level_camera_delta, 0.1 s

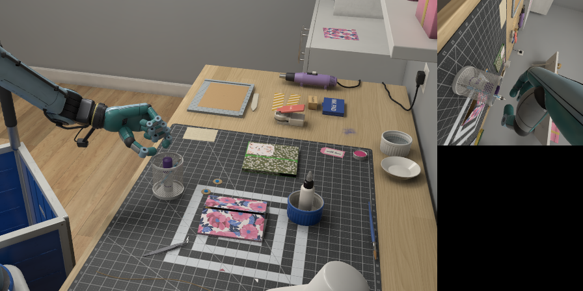R -121 674 1104, 72 36 -60, 65 -4 76, 10, tips 20 36 128, 21 76 130, 7 51 88, -12 49 77, -25 46 70. Camera 814, 1 51 86, 100 -3 0

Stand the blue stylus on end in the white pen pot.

R481455516500500500514t499489500i499511500m500500500r500499502l500501500
